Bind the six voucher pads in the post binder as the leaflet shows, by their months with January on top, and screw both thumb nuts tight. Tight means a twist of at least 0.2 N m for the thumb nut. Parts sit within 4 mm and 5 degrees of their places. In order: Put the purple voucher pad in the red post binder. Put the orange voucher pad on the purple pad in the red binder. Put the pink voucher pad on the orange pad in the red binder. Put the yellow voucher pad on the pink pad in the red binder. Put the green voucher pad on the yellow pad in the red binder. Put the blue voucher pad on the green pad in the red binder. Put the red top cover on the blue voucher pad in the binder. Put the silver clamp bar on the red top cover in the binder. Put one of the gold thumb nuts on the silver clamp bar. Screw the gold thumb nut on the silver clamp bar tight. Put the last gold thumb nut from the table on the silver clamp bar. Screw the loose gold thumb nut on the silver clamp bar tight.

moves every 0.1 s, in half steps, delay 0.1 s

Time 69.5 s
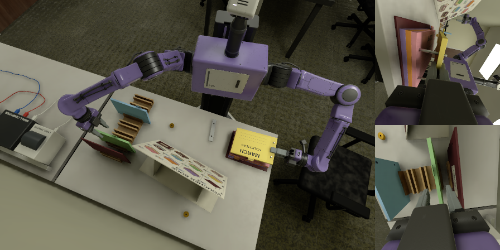C564 R400716342525596492464502407042e462640376 L604740328407512534489401504010e675682373

L498512500
L498514502502500504500
L498512502502500504500
L498512502502500504500
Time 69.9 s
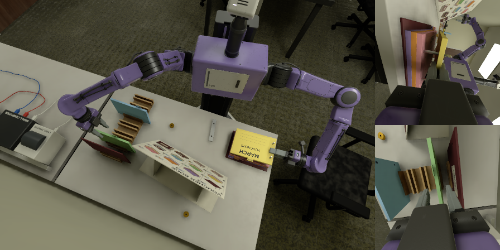C564 R400716342525596492464502407042e462640376 L604743328407510534491400503010e673682370

L498512502502500504500
L498512502502500504500
L498510502
L498506502500500504515
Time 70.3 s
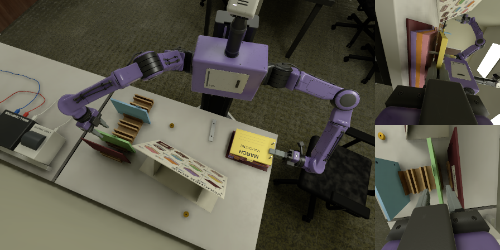C564 R400716342525596492464502407042e462640376 L604745328406508534493400502010e672682367

L498500500500500502504
hold
hold
hold
hold
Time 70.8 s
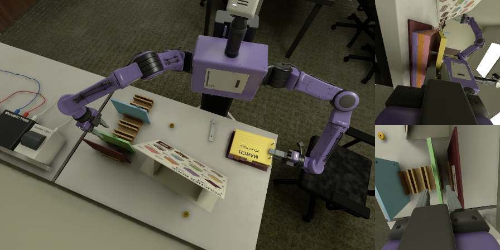C564 R400716342525596492464502407042e462640376 L604745328406507534493400502014e671682366

R502508498 L508498499
R506518496 L516498495
R512536495 L529498490
R515546493498498502500 L535498487
R515548493 L539498485
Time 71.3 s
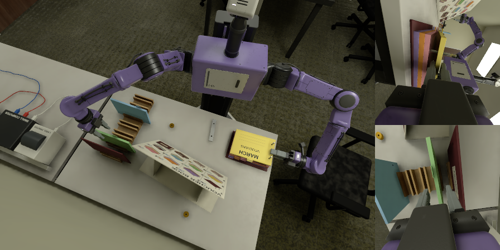C564 R401719342525596492464502407042e463641375 L607745328406507534493400502014e671682367

R510538495500500502460 L539494487498502502500
R506522498500500500460e505512488 L533480490492506503500
R502510500500500500460 L522460500483512507500
L501432512475520512500
